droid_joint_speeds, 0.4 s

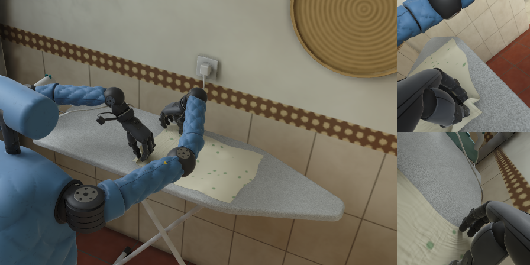R joints 105 29 -73 52 108 -73 -63, 741 -195 897, 21 0 -98, 18 98 4, 51, tips 17 13 123, 27 80 124, 6 82 124, -15 79 121. L joints 111 -1 -85 74 104 -61 -17, 526 -169 896, 1 -1 -100, 0 100 -1, 0, tips 17 -50 121, 25 -67 123, 6 -61 125, -14 -60 121. Torso joints 176. Camera -645 -861 1930, 77 31 -56, 42 -91 7

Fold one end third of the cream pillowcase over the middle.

[0.00, 0.01, 0.00, 0.02, 0.00, 0.00, 0.01, 1.00, 0.003, 0.052, -0.014, -0.004, -0.041, -0.008, 0.000, -0.032, -0.003, 0.001, -0.020, 0.000, 0.00, 0.00, 0.00, 0.01, 0.00, 0.00, 0.01, 1.00, 0.000, 0.000, 0.000, 0.000, 0.000, 0.000, 0.000, 0.000, 0.000, 0.000, 0.000, 0.000, 0.000]
